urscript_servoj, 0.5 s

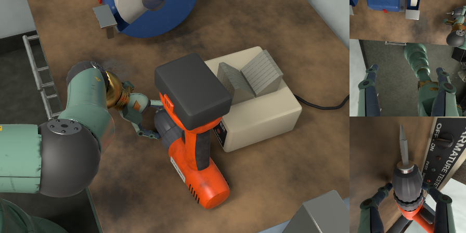R joints 79 19 -116 90 27 -80 97, 477 -83 33, 69 -33 -65, 71 11 70, 40, tips 0 -29 98, 0 22 97. L joints 118 55 -86 115 -65 106 -26, 318 172 330, 0 0 -100, 0 -100 0, 83, tips 0 50 96, 0 -49 97. Torso joints 481. Camera 299 -494 713, 24 51 -82, 93 -38 4
servoj([1.3818, 0.3241, -2.0273, 1.5658, 0.4739, -1.4003, 1.6998]) # right
rq_move(131) # right
set_thumb([0.000, -0.029, 0.098]) # right
set_index([0.000, 0.022, 0.097]) # right
servoj([2.0619, 0.9614, -1.5068, 2.0144, -1.1379, 1.8431, -0.4497]) # left
rq_move(0) # left
set_thumb([0.000, 0.050, 0.096]) # left
set_index([0.000, -0.049, 0.097]) # left
set_torso([0.481])

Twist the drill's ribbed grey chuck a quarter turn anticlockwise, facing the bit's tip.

servoj([1.3764, 0.3245, -2.0274, 1.5472, 0.4717, -1.3842, 1.6928]) # right
rq_move(119) # right
set_thumb([0.000, -0.027, 0.096]) # right
set_index([0.000, 0.027, 0.097]) # right
servoj([2.0616, 0.9610, -1.5070, 2.0134, -1.1382, 1.8432, -0.4503]) # left
